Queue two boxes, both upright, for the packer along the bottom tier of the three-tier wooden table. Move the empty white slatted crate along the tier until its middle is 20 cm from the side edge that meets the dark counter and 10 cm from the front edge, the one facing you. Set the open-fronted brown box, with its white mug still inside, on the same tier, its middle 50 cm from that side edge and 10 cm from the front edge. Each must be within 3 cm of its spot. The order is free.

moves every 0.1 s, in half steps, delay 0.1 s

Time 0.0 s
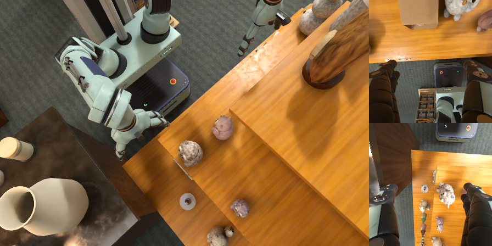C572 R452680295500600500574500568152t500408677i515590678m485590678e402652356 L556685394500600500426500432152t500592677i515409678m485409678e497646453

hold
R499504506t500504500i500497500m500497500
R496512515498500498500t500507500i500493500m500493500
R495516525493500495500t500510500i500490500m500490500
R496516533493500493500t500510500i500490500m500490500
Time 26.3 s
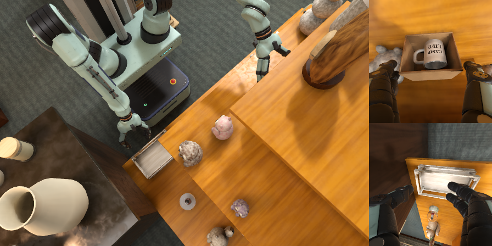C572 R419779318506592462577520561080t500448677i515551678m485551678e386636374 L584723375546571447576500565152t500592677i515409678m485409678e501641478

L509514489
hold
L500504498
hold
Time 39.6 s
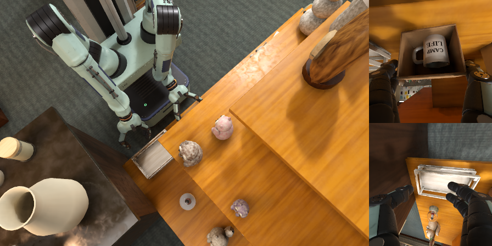C572 R419779318506592462577520561080t500448677i515551678m485551678e386636374 L488801362554560441574499567152t500592677i515412679m485412679e470672407

Lt500502499
hold
Lt500498501
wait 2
L495496507t500498501
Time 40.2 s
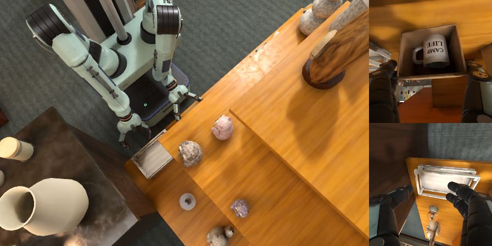C572 R419779318506592462577520561080t500448677i515551678m485551678e386636374 L488801362554560441574499567152t500594676i515409678m485410678e470672407

L490490513
L483482520
L475476527
L472466532
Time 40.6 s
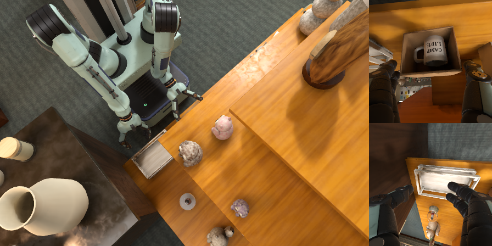C572 R419779318506592462577520561080t500448677i515551678m485551678e386636374 L485798366554560441574499567152t500592677i515409678m485410678e469670408

L472460536
L474456536502500502500
L476452531505500505500
L478450529509500509500
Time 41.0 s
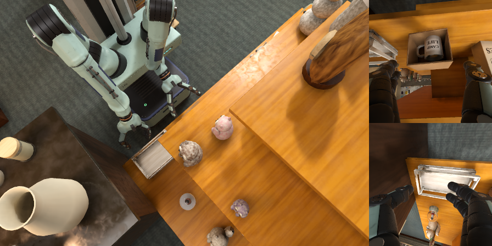C572 R419779318506592462577520561080t500448677i515551678m485551678e386636374 L479789373553562441574499567152t500592677i515409678m485410678e465662413

L480450529513498510500
L487454524514498512500
L492460517512498513500
L498468512511498509500
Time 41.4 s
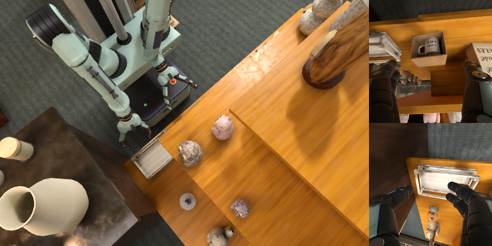C572 R419779318506592462577520561080t500448677i515551678m485551678e386636374 L476779379548570447574500567152t500592677i515409678m485410678e469649428

L497476508509500507500
L499486504
hold
hold
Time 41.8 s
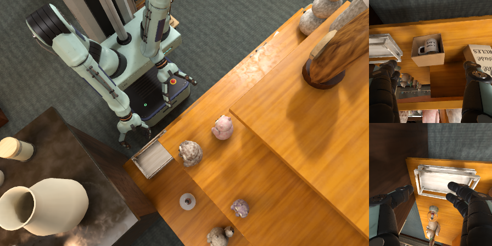C572 R419779318506592462577520561080t500448677i515551678m485551678e386636374 L475775381545574451574500567152t500592677i515409678m485410678e472643438

hold
L500500500
hold
hold
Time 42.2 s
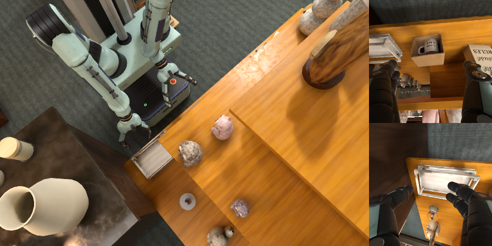C572 R419779318506592462577520561080t500448677i515551678m485551678e386636374 L475775381545574451574500567152t500592677i515409678m485410678e472643438

hold
hold
hold
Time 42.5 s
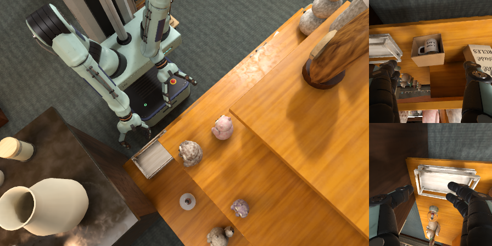C572 R419779318506592462577520561080t500448677i515551678m485551678e386636374 L475775381545574451574500567152t500592677i515409678m485410678e472643438

hold
hold
hold
hold
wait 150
done
